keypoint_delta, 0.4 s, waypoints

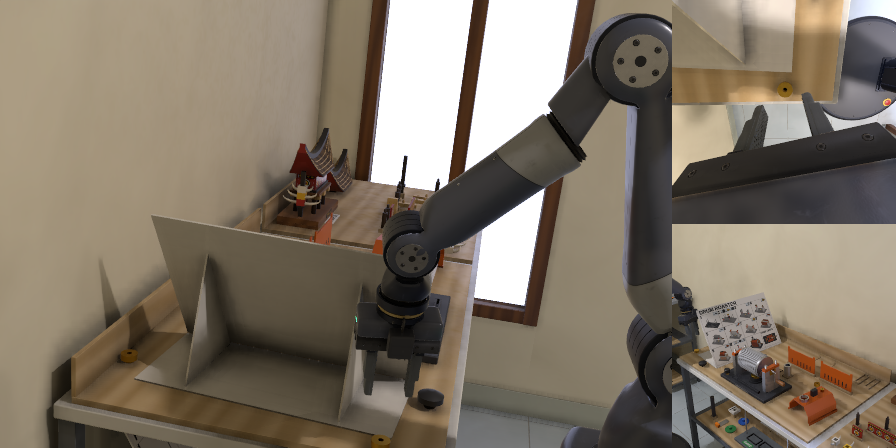R 122 516 980, 0 98 18, 100 -1 5, 46. Base. Camera 634, 3 28 96, 100 -9 0

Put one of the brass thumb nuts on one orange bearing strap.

R501572504498500498498501498 B500500500
